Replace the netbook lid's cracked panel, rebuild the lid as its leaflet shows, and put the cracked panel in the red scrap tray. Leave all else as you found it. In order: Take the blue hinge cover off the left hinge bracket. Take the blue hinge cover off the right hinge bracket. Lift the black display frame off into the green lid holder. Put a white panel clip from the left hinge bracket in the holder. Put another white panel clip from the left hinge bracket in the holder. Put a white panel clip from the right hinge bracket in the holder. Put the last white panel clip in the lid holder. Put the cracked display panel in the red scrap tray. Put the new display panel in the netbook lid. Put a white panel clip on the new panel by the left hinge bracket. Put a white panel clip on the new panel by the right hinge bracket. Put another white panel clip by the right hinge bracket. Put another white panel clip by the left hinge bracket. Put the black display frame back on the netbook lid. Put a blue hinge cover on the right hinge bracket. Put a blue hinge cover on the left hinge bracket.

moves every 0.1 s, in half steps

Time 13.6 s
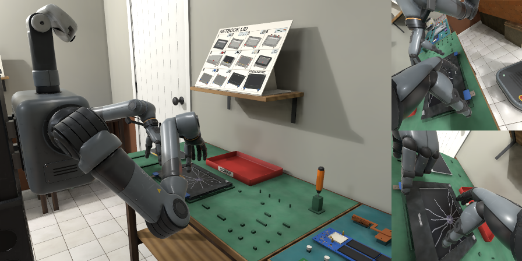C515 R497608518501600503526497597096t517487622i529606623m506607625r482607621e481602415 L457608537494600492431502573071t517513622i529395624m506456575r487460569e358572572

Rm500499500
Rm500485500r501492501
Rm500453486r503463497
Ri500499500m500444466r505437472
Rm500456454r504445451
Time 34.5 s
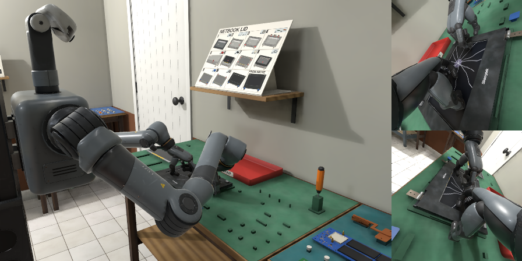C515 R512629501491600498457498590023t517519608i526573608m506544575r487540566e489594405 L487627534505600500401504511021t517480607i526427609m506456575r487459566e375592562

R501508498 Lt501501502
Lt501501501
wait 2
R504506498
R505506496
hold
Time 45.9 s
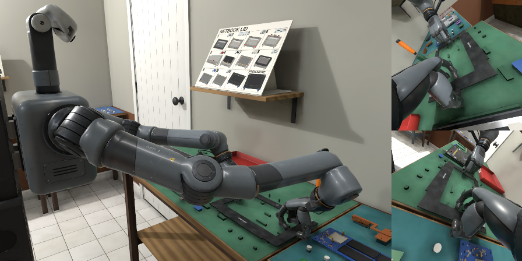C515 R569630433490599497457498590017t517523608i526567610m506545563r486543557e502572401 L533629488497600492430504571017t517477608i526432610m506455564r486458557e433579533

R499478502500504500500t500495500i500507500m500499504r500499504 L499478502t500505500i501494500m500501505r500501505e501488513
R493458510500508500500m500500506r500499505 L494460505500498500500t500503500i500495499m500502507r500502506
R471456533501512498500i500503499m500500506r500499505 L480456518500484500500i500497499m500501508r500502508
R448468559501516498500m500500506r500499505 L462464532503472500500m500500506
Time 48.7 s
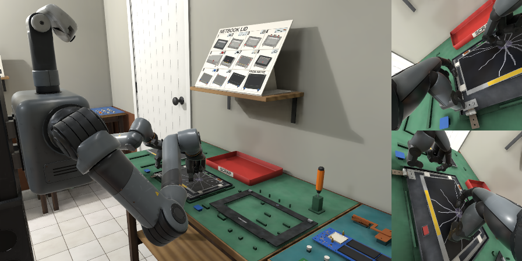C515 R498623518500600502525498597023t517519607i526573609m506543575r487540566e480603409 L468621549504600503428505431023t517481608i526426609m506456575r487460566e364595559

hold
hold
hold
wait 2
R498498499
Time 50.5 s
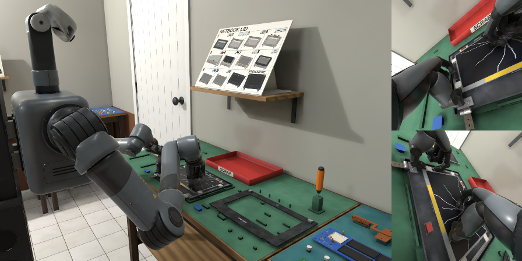C515 R497629517501600503525497597023t517519606i526573609m506543575r487540566e478605407 L468627549503600503428505431012t517474607i526436608m506456574r487460566e363596558

R500510500 Lt501496499i500504499m500500499r500500499
Lt500500501i500497500m500500501r500500501
Rt501500502 Lt500500501
Li500497501
L502500504e503494507
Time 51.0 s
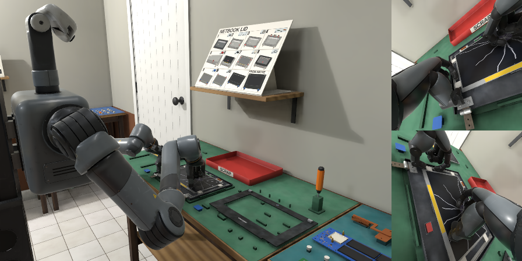C515 R497629517501600502525497597023t517519607i526573609m506543575r487540566e478604407 L468627549503600503428505431012t517474608i526434608m506456575r487460567e363596558

Rt501500502
hold
Rt501500503
hold
L502502501t500495500i500505500
R500516500t501499502 L502504501
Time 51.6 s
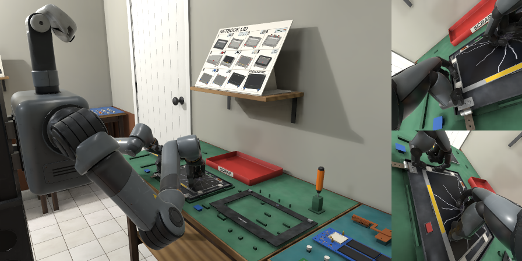C515 R497628517501600502525497597023t517520608i526573609m506543575r487540566e479605407 L468627550503600503428505431011t517473608i526434609m506456575r487460567e363595559

Li500505500
Li500505500
L502502501t500504500i500505500
Li500505500
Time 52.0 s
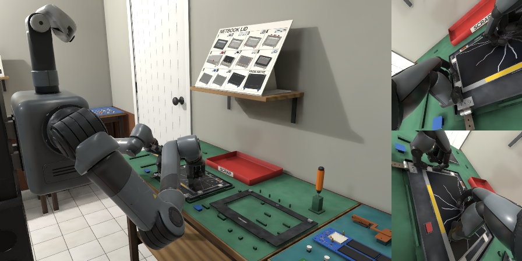C515 R497628517501600502525497597023t517519607i526573609m506543575r487540566e479605407 L468627549504600503428505431004t517470608i525441609m506456575r487460567e363595559

Li500505500
Lt500500499i500501499
Lt500496499i500503498m500500499r500500499
Lt500495498i500503497m500500497r500500497
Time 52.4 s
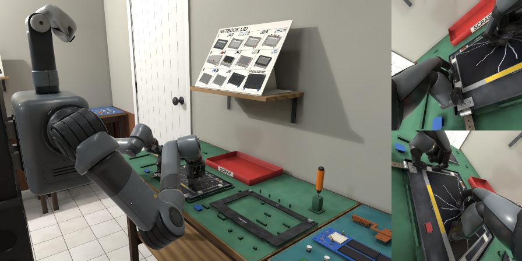C515 R497628517501600502525497597023t517519607i526573609m506543575r487540566e479605408 L468627550503600503428505431005t517471607i525443609m506456575r487460566e363595559

Rt500499503 L500500500t500496499i500504498
Lt500496499i499505498m500500497r500500497
L500498500t500496499i499506497m500500497r500500497
Lt501495498i500507496m500500497
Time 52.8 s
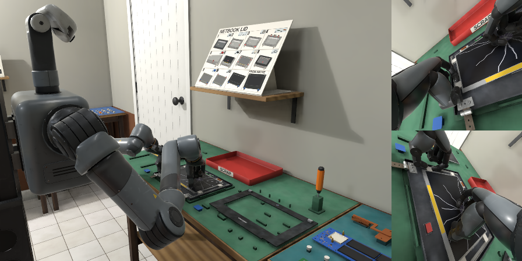C515 R497628517501600502525497597023t517519608i526573609m506543575r487540566e479605408 L468627549503600503428505431003t517469607i525443609m506456571r487460562e363595559

L502498501t501494498i499509496m500500497r500499498
L502496501t501493497i499509495m500500497r500499498
L502494501i499510495
L500492500t501492497i499510494m500500498r500499498
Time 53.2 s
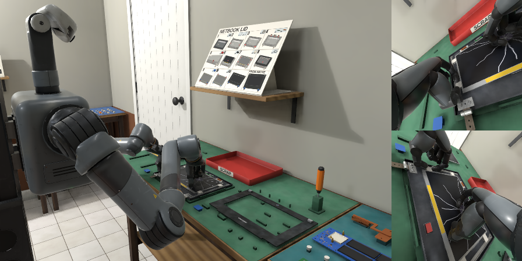C515 R497628517501600502525497597023t517519608i526573609m506543575r487540566e479605408 L468627549503600503428504431003t517469608i525444610m506456567r487459560e363595559

L500490500t501491496i499511493
L502492501t502490496m500500498r500499498
L501488508
L498482516t502488495i499512493m500499498
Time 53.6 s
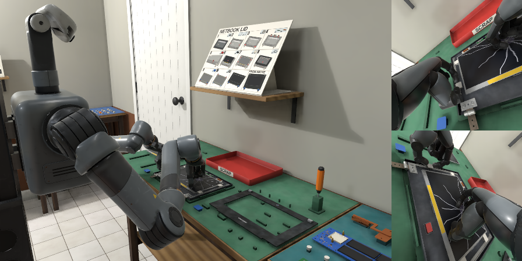C515 R497628517501600503525497597023t517519608i526573609m506543575r487540566e479605408 L468623550504600503428505431003t517470608i525444610m506456565r487457558e363595559

L494482533
L490490559
L487508569t502488494i499512492m500500499r500500499
L487524562
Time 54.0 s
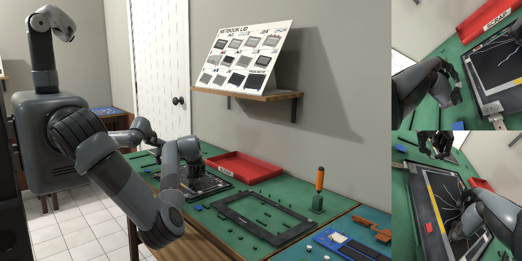C515 R497628517501600503525497597023t517519608i526573609m506543575r487540566e479605408 L465623562503600503428505431004t517470608i525444610m506455564r486457558e358591561

L491530543
L498532520
L500526507e496498499
hold
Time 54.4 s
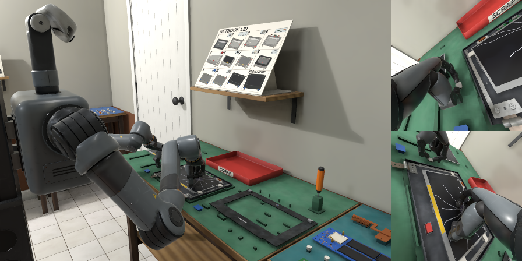C515 R497628517501600503525497597023t517519608i526573609m506543575r487540566e479605408 L464628566503600503428505431004t517470608i525444610m506455564r486457557e355590561

hold
hold
Rt501498502 L503504500t501493497i499506496
Lt500499500i500501500
Lt500501500i500499500
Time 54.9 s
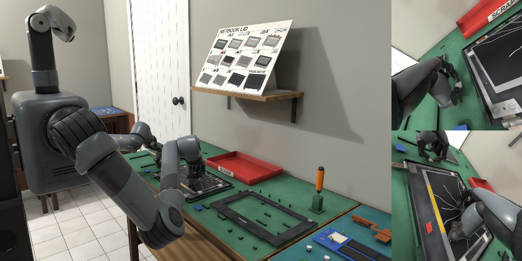C515 R497628517501600502525497597023t517519607i526573609m506543575r487540566e479605408 L464629566504600503428505431004t516470608i525444610m506455564r486457557e355590561

Lt500502500i500498500
Lt500503500i500497500
L502498501t500506500i501491499m500501504r500501503
L502478501i501491499m500500506r500502506
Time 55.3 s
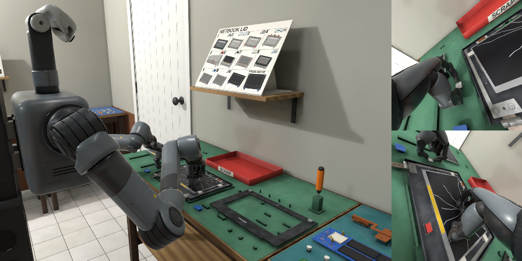C515 R497628517501600502525497597023t517519607i526573609m506543575r487540566e479605408 L464628566503600503428505431010t516474608i525438610m506456566r487458559e355590561

L509460501t501502500m500500506r500502507
L540460496t501499500m500500506r500501505
L572468493m500500505r500500504
Rt501499502 L593484488
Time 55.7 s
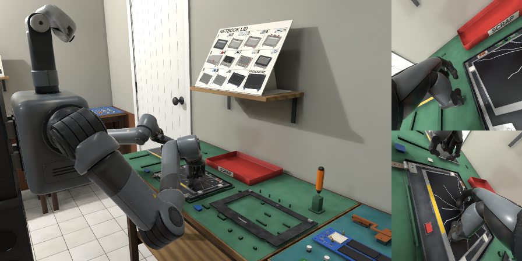C515 R497628517501600502525497597023t517519607i526573609m506543575r487540566e479605408 L475620565504600503428505431013t517474608i526434609m506456573r487460565e364590563

L595500487m500500502
L570520491
L540534496
L516532499m500500501
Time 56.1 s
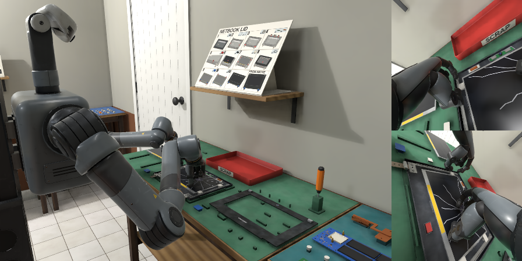C515 R498628517501600502525497597023t518519607i526573609m506543575r487540566e479605408 L488624563503600503428504431013t517474608i526433609m506456574r487459566e380593561

Rt500499502 L504524501
L502516501
L500510503
hold
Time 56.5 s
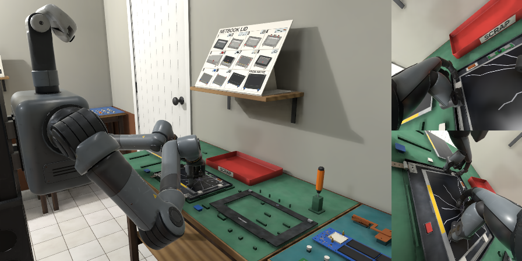C515 R497628517501600502525497597023t517519607i526573609m506543575r487540566e479605408 L488627563503600503428505431013t517474608i526433609m506456575r487459566e379594560

hold
hold
L503502500t500495500i500505500
L502504501
R500516500 Li500505500
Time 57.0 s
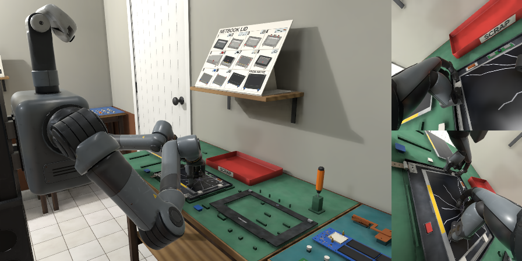C515 R497628517501600502525497597023t517519607i526573609m506543575r487540566e479605408 L488627563504600503428505431007t517470608i525438609m506456575r487459566e379594560

Li500505500
Lt500503500i500505500
L502502501i500505500
Li500505500
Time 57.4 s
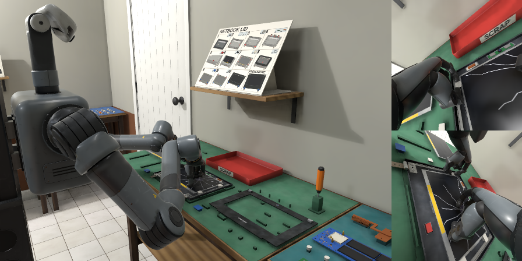C515 R497628517501600502525497597023t517519607i526573609m506543575r487540566e479605408 L488627563504600503428505431006t517473608i525443610m506456575r487459566e379594560

Lt500500499i500501499
Rt500500502 Lt500496498i500503497m500500499r500500499
Li500503497m500500497r500500498
L500500500t501496499i500504498r500500497
Lt501496499i500505498m500500497r500500497
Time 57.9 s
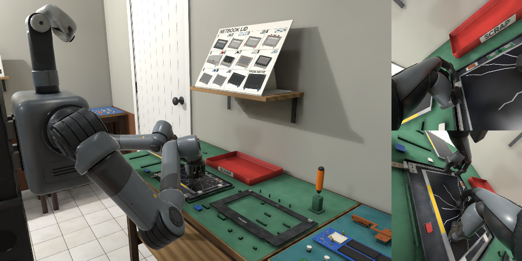C515 R497628517501600502525497597023t517519607i526573609m506543575r487540566e479605408 L488627563503600503428505431004t517469607i525443609m506456572r487459564e379594560

Li500506497m500500497r500500497
Rt501500502 L502498501t500495499i499507497m500500497
Lt500494498i499508496m500500497r500499498
L502496501t500493498i499509496r500499498
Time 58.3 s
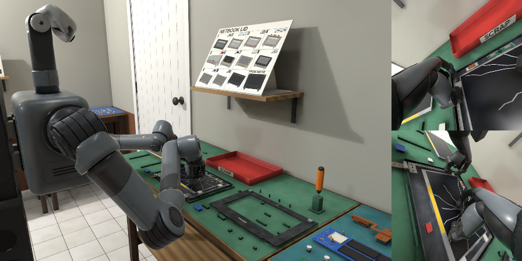C515 R497628517501600502525497597023t517519607i526573609m506543575r487540566e479605408 L488627563503600503428504431003t517469607i525443610m506456569r487459561e379594560

L500494500t501492497i499510495m500500498r500499498
L500492500t501491496i499511494m500500498
L502494501502500501500i499510494m500500497r500499498
L500492503t501493497i499508495m500500497r500499498e503490507
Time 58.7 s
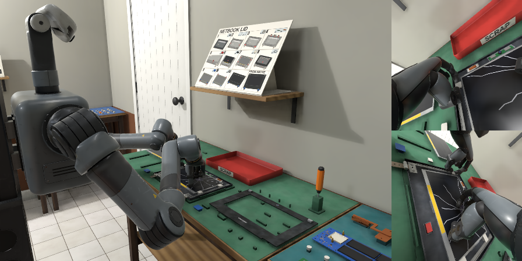C515 R497628517501600502525497597023t517519607i526573609m506543575r487540566e479605408 L488625563503600504428505431003t517470608i525444610m506456566r487458559e380594560

L497486508i499507496r500499498
R498514499502502501500 L487482518m500499498r500500498
R498500499502510501500 L473486537
R500484497500518500500t500500502 L461498554r500500499
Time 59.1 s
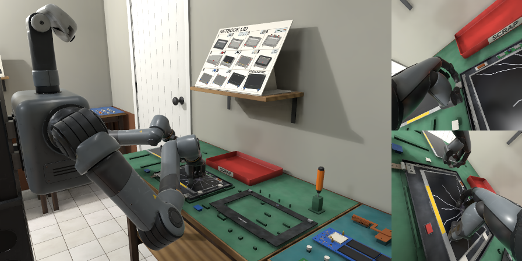C515 R497628517500600502530498595023t518519609i526573609m506543575r487540566e478605408 L484622569503600504428505431004t517470608i525444610m506455564r486457557e376591563

R501470491501526498500 L461514551
R504466484501532498500t500500499 L468526538
R508474471500536500500t500500499 L482530522
R511486464500536500500 L495528506
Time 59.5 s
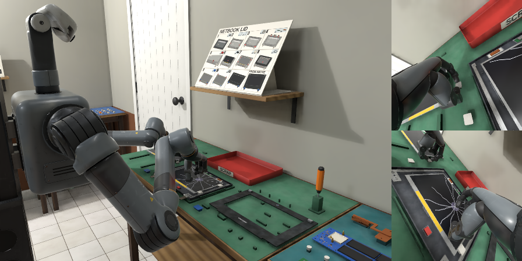C515 R499622513502600503553497585023t518519608i526573609m506543575r487540566e475607408 L478627576503600504428505431004t517469608i525444610m506455564r486457556e368590563

R514494461500536500500 L501518498
R514498461500536500500
R511500461498534499500
R511500461498534499500
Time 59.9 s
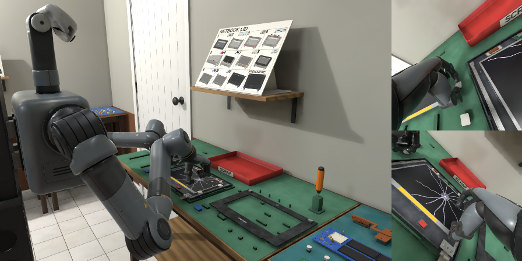C515 R502621504503600502573496568023t518519608i526573609m506543575r487540566e471609404 L478628576503600504428505431004t517469608i525444610m506455564r486457556e368591563

R512502462500536500500 L499500502
R512504462499534502500
R512506467497532500500
R508508471498528499500
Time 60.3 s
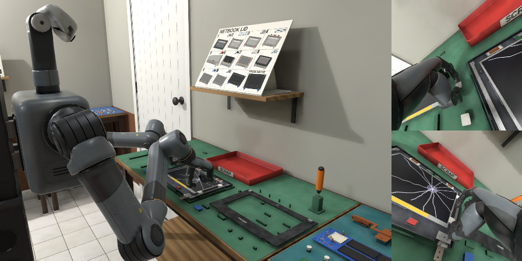C515 R504622496503600501588497547023t518519608i526573609m506543575r487540566e466612403 L478628576503600504428505431004t517469608i525444610m506455564r486457556e368591563

R504506484498516499500
R501502496500506500500
hold
hold
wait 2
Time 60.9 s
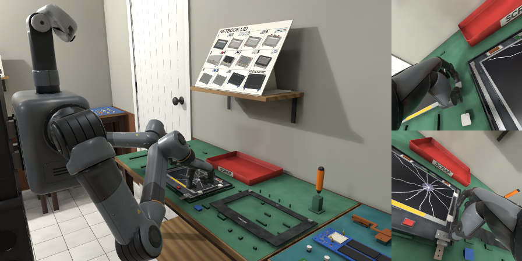C515 R504622495503600501591497542023t518519608i526573609m506543575r487540566e465612402 L478628576503600504428505431004t517469608i525444610m506455564r486457556e368591563

L498500499
hold
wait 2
Rt500505499i500495500 Lt501497499i500504498
L501502498t500499500i500501500
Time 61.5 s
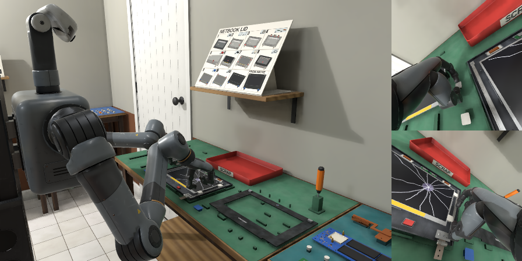C515 R504622495503600501591497542022t518520608i526573609m506543575r487540566e465612403 L478628576503600504428505431004t517470608i525444610m506455564r486457556e367591563

Ri500495500 Lt500501500i500499500
Ri500496500 Lt500502500i500498500
Rt500501500 Lt500503500i500497500
Rt500501500 L500498500t500504500i500495500m500500501r500500501
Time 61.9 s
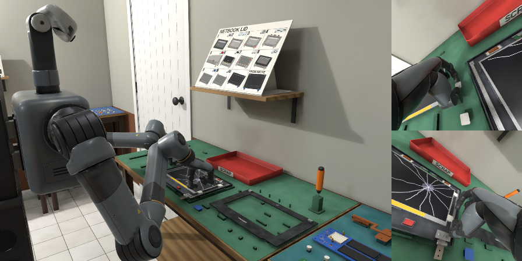C515 R504622495503600501591497542014t518524607i526567609m506543575r487540566e465612403 L478629576503600504428505431006t517471608i525442610m506455564r486457556e368591563

Rt500499500i500499500 L498480499500506500500t500506500i501491499m500501505r500501505
Rt500503499i500496498m500500498r500500499 L500460497500512500500t501503500m500502507
Rt499500500i500499500m500501500r500500501 L504456481500522500500t501500500m500501508r500501505
Rt500504499i500497499m500500499r500500499 L508464461500530500500m500500506r500501505e498476516
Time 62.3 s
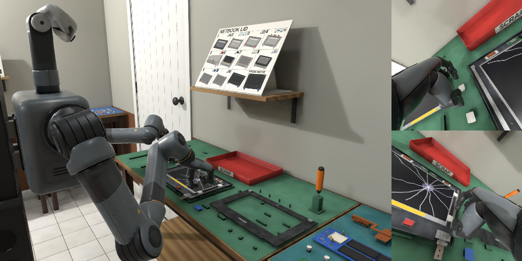C515 R504622495503600501591497542012t518526607i526564608m506544574r487540566e465612403 L478622574503600504422505438014t517475608i526434609m506457570r487458561e367588565

Rt499500501i500502501m500500501r500500501 L511478447499534502500m500500504r500501505
Rt500500501i500502501 L513492441499536502500r500501504
L514500439498536499500
L514500439498536499500m500500501
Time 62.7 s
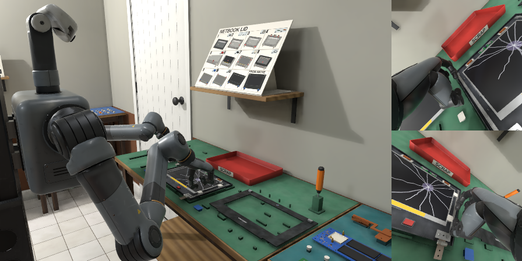C515 R504622495503600501591497542012t517526608i526566609m506544575r487540567e465612403 L481620561504600503408504461013t518474608i526433609m506457574r487460566e368586566

L513500438500536500500
L513500438500534500500
L513500438500534500500
L514500439500536500500
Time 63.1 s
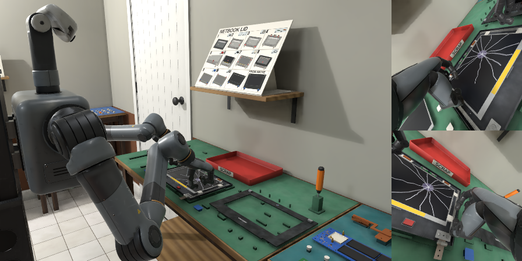C515 R504622495503600501591497542012t517526608i526566609m506544575r487540567e465612403 L484620547504600502401504487013t518474608i526433609m506457575r487460567e371586567

L514504439497536500500
R500504500 L512508442497532500500
R500516500 L508524459500520500500
R499526502 L505538479500508500500
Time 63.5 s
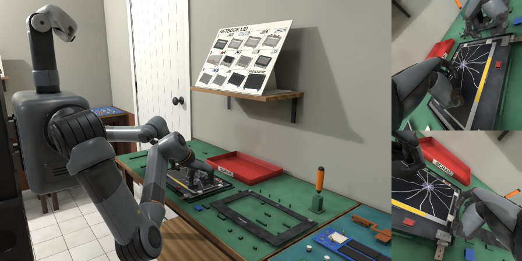C515 R504624495503600501591497542012t517526608i526566609m506544575r487540567e465612402 L487622536504600501401504510013t518474608i526433609m506457575r487460567e375586566

R499526502 L501534491
R500522500 L500522497
R500514500 L500512500
L500512500500500500500
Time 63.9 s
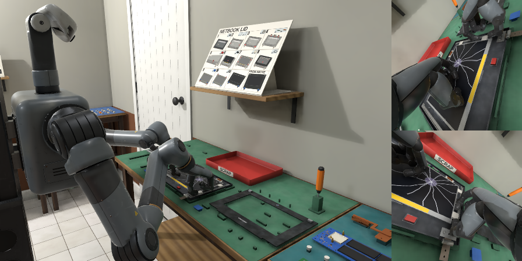C515 R504628495503600501590497542012t517526608i526566609m506544575r487540567e463613401 L487627534504600501401504511012t517474607i526433609m506457575r487460567e375588565

Lt500500501
hold
R501500498 Li500501500
hold
Rt500503500i500497500 Lt500500502
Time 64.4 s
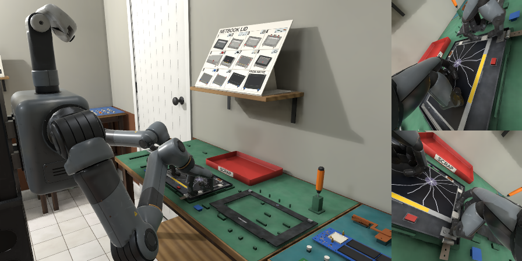C515 R504629494503600501590496542012t517526608i526566609m506544575r487540567e463613400 L487627534504600501401504511012t517474607i526434609m506457575r487460567e375588565

R503502502t500505500i500495500 L502512501
R503504502 L502514501
Ri500495500 Li500499500
Rt500502500i500495500
